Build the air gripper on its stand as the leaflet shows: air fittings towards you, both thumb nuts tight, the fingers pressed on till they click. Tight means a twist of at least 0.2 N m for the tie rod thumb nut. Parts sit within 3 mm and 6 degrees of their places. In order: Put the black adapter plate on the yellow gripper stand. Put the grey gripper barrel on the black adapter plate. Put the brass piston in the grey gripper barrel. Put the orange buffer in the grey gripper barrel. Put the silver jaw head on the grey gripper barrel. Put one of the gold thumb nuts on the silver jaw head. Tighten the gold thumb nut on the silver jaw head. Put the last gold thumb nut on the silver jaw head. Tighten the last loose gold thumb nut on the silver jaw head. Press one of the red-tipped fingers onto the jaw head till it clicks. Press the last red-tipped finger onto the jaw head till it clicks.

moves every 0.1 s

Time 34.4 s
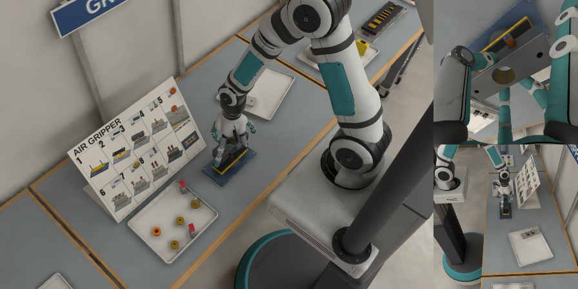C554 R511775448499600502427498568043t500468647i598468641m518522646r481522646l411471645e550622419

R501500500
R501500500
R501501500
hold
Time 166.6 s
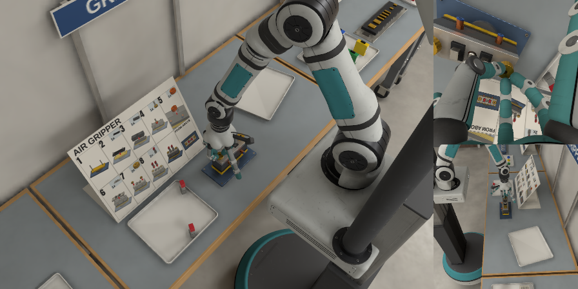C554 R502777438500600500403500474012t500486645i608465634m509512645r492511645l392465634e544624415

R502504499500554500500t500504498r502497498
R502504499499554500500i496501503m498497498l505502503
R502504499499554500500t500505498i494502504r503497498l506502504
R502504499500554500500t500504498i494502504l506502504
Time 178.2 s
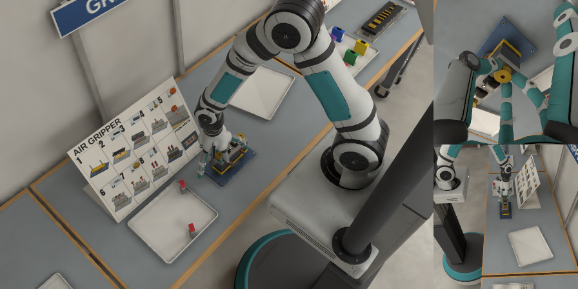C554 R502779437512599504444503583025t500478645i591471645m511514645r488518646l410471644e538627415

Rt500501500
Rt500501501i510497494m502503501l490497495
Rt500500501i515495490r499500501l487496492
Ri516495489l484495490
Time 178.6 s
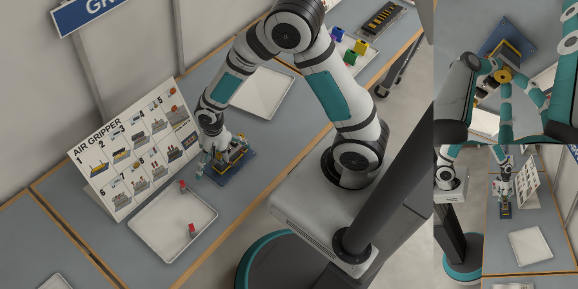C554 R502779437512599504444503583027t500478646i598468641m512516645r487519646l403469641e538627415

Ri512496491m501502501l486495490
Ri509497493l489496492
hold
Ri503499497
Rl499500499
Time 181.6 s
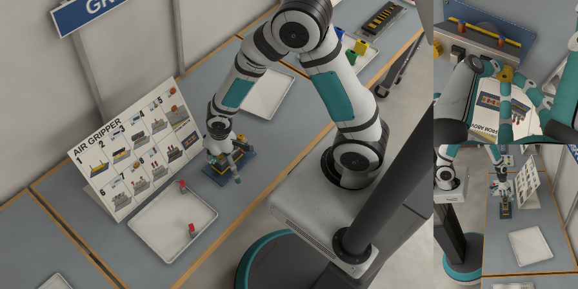C554 R503779437502599512402505478020t500482646i608465633m510514646r489515647l393465634e541625412

Rt500520489i494502505m490487491r511485490l506502505
Rt500522486i494502504m489486489r513483488
Rt500524485i494502504m488484488r514482487l503501502
R500499500500505500500i493502504
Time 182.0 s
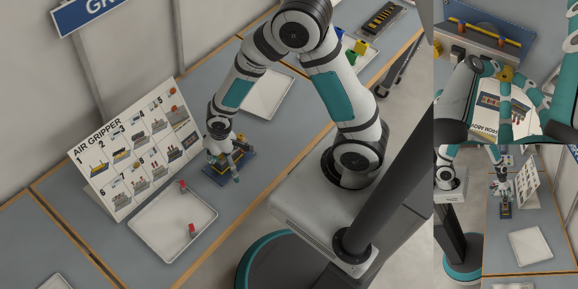C554 R503779437502599512402505478019t500482646i601467638m510513646r489515647l399467639e541625412

R500499500500511500500i493502504l502501501
R500499500500513501500i494502504l502501502
R501499500500513501500i495502503m486485488l504501502
R501498500500514500500i495501503m485486488r511481487l504501502
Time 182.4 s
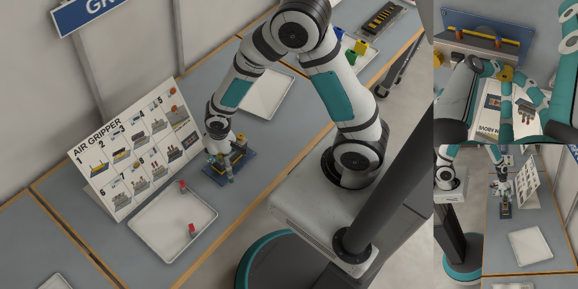C554 R503779437504599512400504495019t500482647i594470642m512512646r491515646l401468641e541625412

R501499500500514500500i495502503l502501501
R500499500500513500500i496501502m484487488l503501502
R501498500500514500500r509480487l504501502
R501499500500514500500
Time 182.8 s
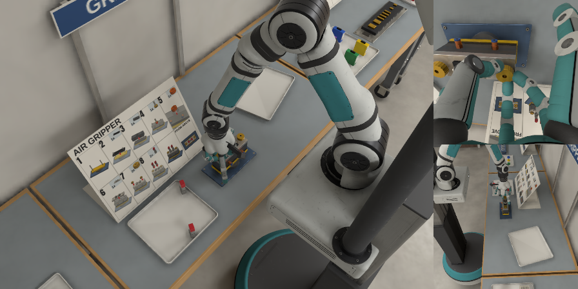C554 R503779437506599511401505515019t500482647i589471645m512512646r493516646l406469643e540626413

R501499500500514501500t500524484m483488488r507479487l502501501
R501498501500514501500l502501501
R501498502500514500500m484490489r506478487l502501501
R501499502500513500500
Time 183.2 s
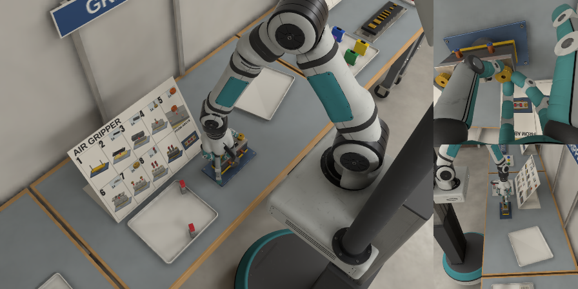C554 R502779437508599510406504534017t500483646i589471645m511510645r493517646l409470644e540626413

R501499502500513500500r504476487
R502498502500514500500
R502498502500514500500
R502499502500514500500t501524485m485492491r502475487l501500500
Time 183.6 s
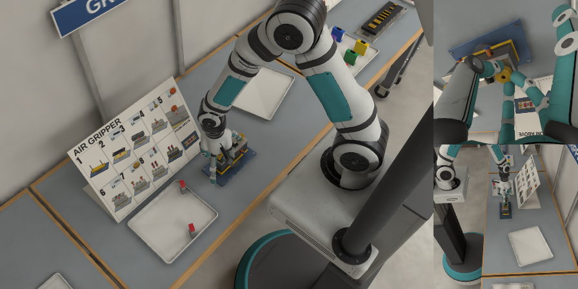C554 R502779437510599508413504549017t500483646i589471645m511510644r495517646l410471645e539626413

R502499502500514500500
R502498503500514500500t501524485m484494492r500473487
R504498504500514500500t501523485r500473486
R504498504500514500500t501523484m486496493r499472486
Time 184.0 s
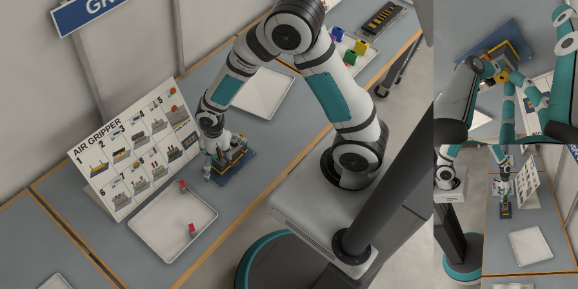C554 R502779436511599506426504567015t500483646i589471645m510508644r495517646l411471645e539627414

R504499503500514500500t502523484m486497494
R505499503500514500500t502524484r498472486
R505498503500513500500t502523484m487499494r497471485
R505498503500509500500t502523484
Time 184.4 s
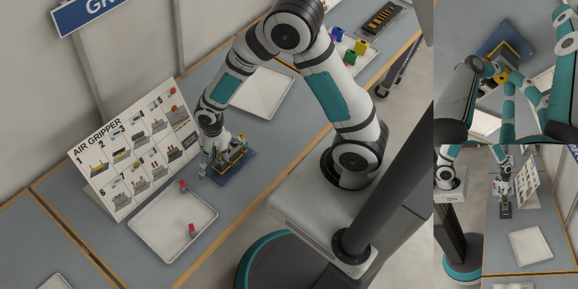C554 R501779437511599504440504580014t500484646i589471645m509507643r496517645l411471645e539627415

Rt502524484m487499495r496470485
R506498503t502523485
Rt503523485m487500496r495469485
R502499500500500500500t503523485
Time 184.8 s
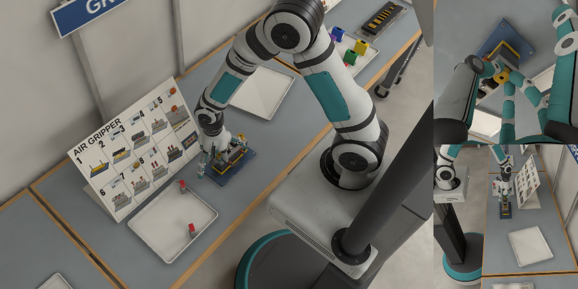C554 R501779437511599503443504582015t500483646i589471645m509508644r496516645l411471645e539627415

Rm489490490r507480488
Rm493487490
Rt500521486m498489493r513482486
Rm497493495r509482487
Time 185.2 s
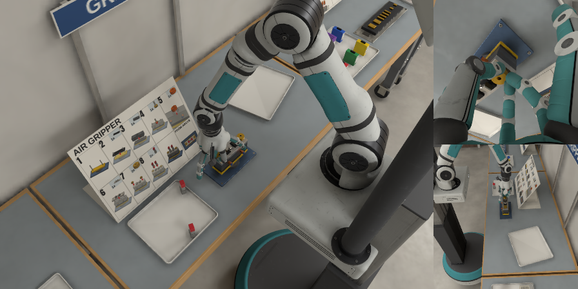C554 R500779436511599503443503582007t500485645i589471645m506504641r500513643l411471645e539627414

Rr505483490
Rm492497495r499487494
hold
Rt500515490i501500500m494501499r500489495l499500500
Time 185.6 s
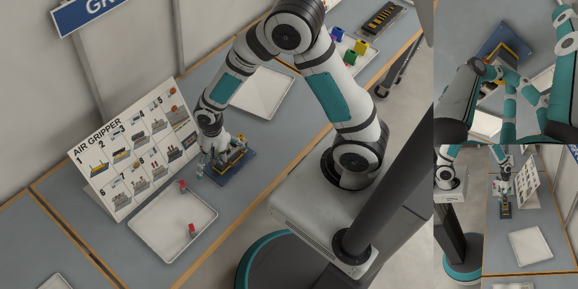C554 R501779436511599503443504582002t500490642i589471645m506498637r503510641l411471645e539627414

Rt500507496i508497496m498506503r496495499l492498496
Rt500495501i516495491m504514507r490504503l484495491
Rt500488504i515495491m507519509r486509506l483495489
Rt500487504i513496491l487496491
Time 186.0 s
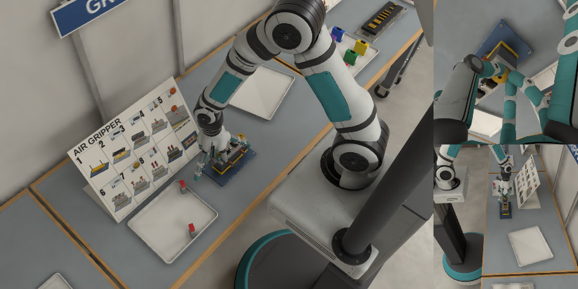C554 R501779437511599503443504582016t500483644i603466637m511510643r496516643l395466636e539627414

Rt500488504i509497492m505512505r486508506l494498495
Rt500493502i507498493m502505502r490504503l495498496
Rt500499501i506498495r495500501
Rt500502500r499498500l496499496
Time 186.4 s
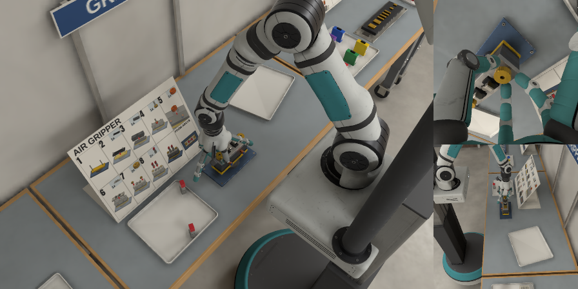C554 R502779437511599503443504582033t500474647i611464631m514517646r486521647l391465633e539627415

R501499500t500503499l496499496
Rt500502499m500501500l497499497
hold
hold
hold
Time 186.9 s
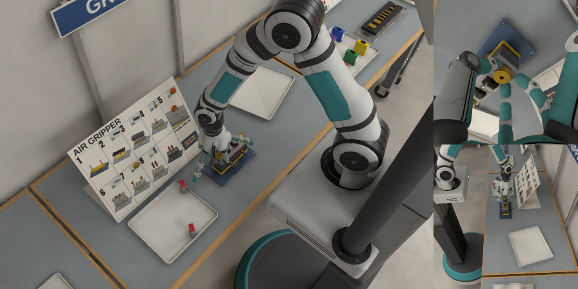C554 R501779437511599503443504582030t500477647i613463629m514518647r486519647l387463629e538627415

R504494501500500501500
R505488499499501501500
R500484489499502502500
R494484477499504502500
